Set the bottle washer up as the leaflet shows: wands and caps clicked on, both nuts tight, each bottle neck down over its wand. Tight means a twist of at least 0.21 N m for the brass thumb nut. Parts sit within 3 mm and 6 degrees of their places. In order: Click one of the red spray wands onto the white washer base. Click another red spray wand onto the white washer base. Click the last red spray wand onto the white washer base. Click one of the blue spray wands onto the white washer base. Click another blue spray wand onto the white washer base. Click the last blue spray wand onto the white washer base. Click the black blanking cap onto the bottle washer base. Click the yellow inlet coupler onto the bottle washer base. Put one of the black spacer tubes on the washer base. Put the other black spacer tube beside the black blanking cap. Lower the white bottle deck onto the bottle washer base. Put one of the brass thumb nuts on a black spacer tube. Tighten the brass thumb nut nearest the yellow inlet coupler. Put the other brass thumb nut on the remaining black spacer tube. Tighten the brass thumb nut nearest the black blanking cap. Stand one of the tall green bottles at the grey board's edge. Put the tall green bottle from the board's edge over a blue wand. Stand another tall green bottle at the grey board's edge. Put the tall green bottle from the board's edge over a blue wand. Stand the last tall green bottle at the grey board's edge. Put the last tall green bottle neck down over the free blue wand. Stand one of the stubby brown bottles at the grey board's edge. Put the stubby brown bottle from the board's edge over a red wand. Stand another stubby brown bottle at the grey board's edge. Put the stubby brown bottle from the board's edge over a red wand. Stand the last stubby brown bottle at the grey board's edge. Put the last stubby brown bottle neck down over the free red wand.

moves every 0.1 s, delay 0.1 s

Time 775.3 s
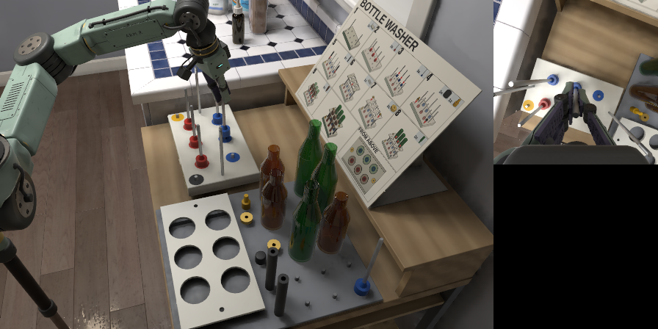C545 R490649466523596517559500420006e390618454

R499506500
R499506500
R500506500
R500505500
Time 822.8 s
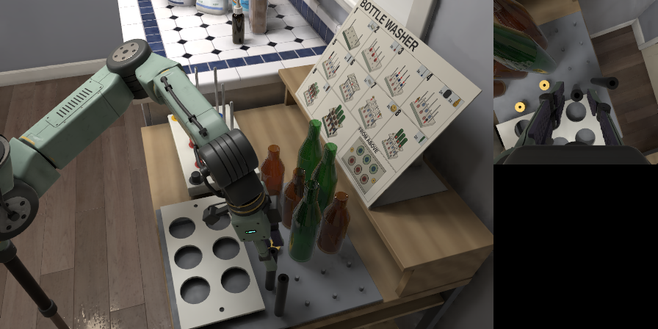C545 R517663357529596498494500400040e449612433

R507523500
R505515501
hold
hold
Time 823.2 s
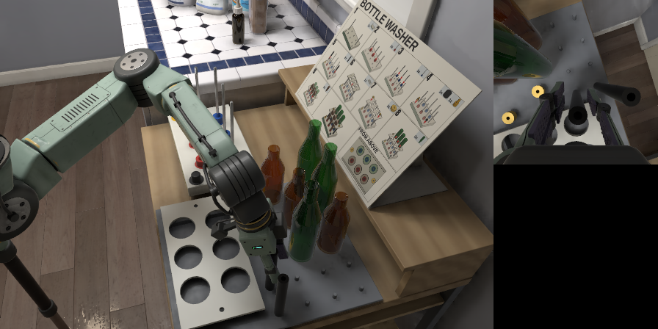C545 R520671357530595498494500400040e451615433

hold
hold
R498500499500500500469
R496501498
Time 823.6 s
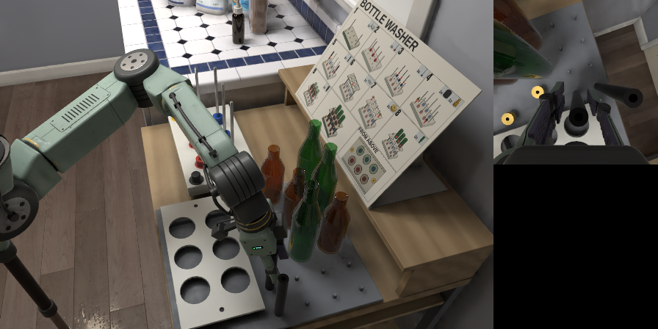C545 R519671356530595498494500400037e450615433

hold
hold
hold
hold
